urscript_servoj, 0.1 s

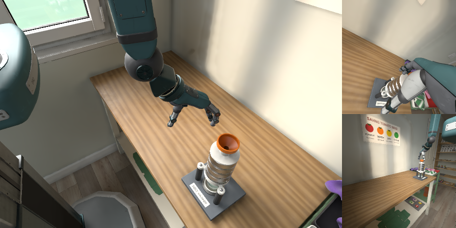R joints 19 41 134 -32 0, 475 -124 297, 0 0 -100, 95 -32 0, 96, tips 15 -12 123, 21 106 124, 4 106 125. Torso joints 938. Camera 259 -436 718, 30 62 -72, 90 -43 0
servoj([0.3262, 0.7092, 2.3404, -0.5543, 0.0001])
rq_move(0)
set_thumb([0.015, -0.012, 0.123])
set_index([0.021, 0.106, 0.124])
set_middle([0.004, 0.106, 0.125])
set_torso([0.938])

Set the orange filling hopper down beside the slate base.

servoj([0.4097, 0.6464, 2.3159, -0.4704, -0.0086])
